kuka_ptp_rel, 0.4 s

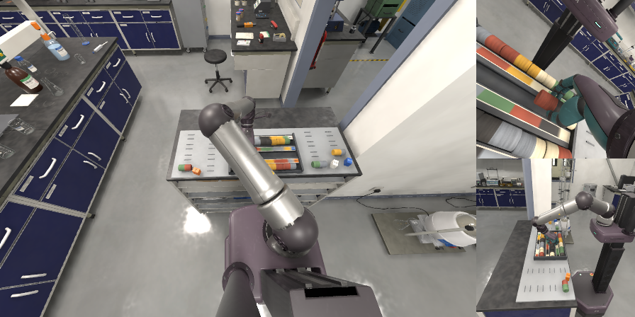R joints -37 68 -49 78 -138 -93 -18, 485 73 83, 0 -1 -100, -100 1 0, 29, tips 16 25 124, 24 69 125, 7 69 125, -10 43 56, -22 42 50. Torso joints 817. Base. Camera 11 153 796, 51 -2 -86, -4 -100 0

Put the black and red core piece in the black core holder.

PTP_REL {A1 0.72, A2 2.56, A3 1.36, A4 -0.81, A5 1.20, A6 1.92, A7 -0.57}
GRIP(14.6)
